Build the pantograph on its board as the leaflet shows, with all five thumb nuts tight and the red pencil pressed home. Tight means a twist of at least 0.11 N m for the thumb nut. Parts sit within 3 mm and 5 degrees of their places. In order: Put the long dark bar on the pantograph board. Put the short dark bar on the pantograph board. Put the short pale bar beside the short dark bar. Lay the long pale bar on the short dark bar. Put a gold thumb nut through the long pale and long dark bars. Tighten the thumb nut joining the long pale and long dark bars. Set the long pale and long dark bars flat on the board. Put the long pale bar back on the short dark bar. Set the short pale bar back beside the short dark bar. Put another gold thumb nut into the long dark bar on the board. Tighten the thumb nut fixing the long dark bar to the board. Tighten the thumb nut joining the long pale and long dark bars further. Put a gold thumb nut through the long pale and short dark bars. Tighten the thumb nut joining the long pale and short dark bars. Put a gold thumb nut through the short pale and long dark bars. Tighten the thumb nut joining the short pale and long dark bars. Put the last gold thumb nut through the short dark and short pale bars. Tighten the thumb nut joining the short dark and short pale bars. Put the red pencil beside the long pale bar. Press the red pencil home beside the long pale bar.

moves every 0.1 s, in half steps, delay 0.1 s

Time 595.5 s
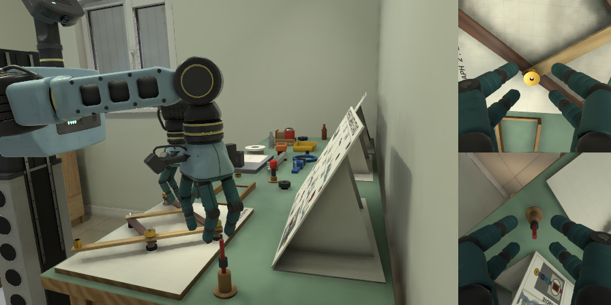C511 R490552373503600500447502585035t519474631i519526631m481526631r481473631e414500382 L471562447498600500404498528036t518526631i519474631m481474631r481526631e456504522

L505494530500450500500
L505492530500450500500
L508492531500452500500
L509492535500452500500
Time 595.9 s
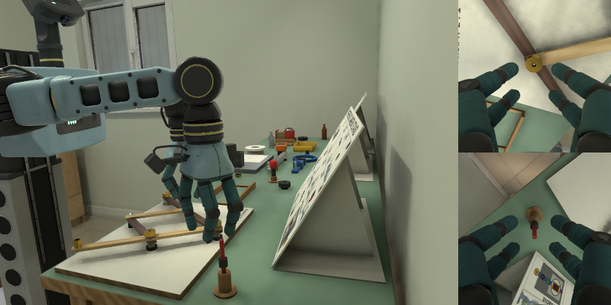C511 R490552373503600500447502585035t519474631i519526631m481526631r481473631e414500382 L472561452498600499400498500036t518526631i519474631m481474631r481526631e457504527

L509494535500452500500
L510494537500450500500
L510494539500450500500
L511494541500452500500
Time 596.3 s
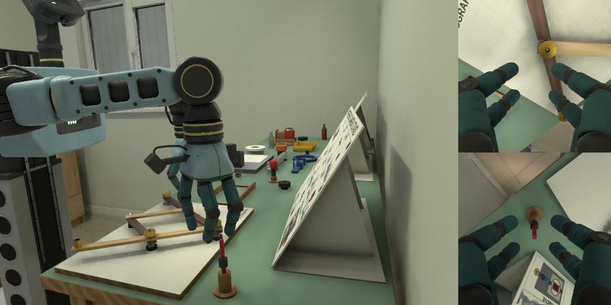C511 R490552373503600500447502585035t519474631i519526631m481526631r481473631e414500382 L473560458499600498404498471036t518526631i519474631m481474631r481526631e459504532

L509494541501452502500
L509494541501452502500
L507496542500452500500e505510534
L510496543500452500500
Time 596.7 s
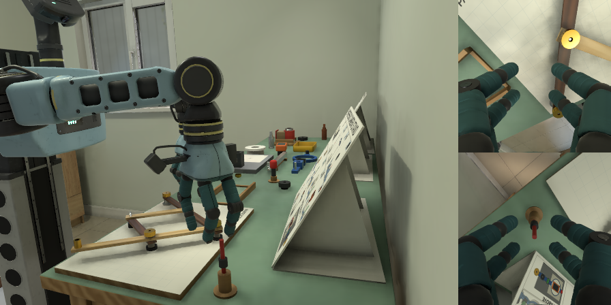C511 R490552373503600500447502585035t519474631i519526631m481526631r481473631e414500382 L474559465498600498416498446036t518526631i519474631m481474631r481526631e460504538

L512496544500450500500
L514496544500450500500
L512498544500450500500
L513498546500452500500
